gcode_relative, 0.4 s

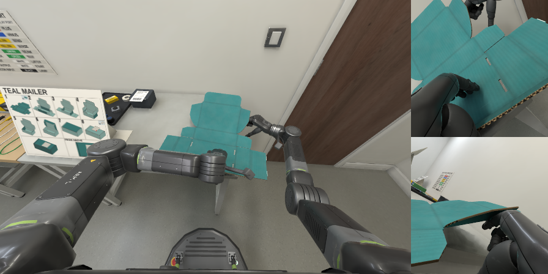R 619 -193 873, 36 69 -63, 40 50 77, 70, tips 15 -12 123, 14 104 124, 6 43 74, -10 40 66, -21 39 60. L 376 -56 865, 2 -1 -100, -97 23 -3, 96, tips 15 12 123, 21 -104 125, 4 -107 125, -12 -106 121, -28 -103 103. Base. Camera 90 0 1384, 67 1 -74, 1 -100 0

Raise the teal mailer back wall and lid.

T1 G91 G1 X-25.3 Y6.7 Z28.8 A-3.3 B-2.1 C5.0 S71.8
T1 M100 (index) 0.4 1.2 0.4
T2 G91 G1 X0.3 Y-0.1 Z-0.2
T2 M100 (middle) -0.2 1.0 -0.1
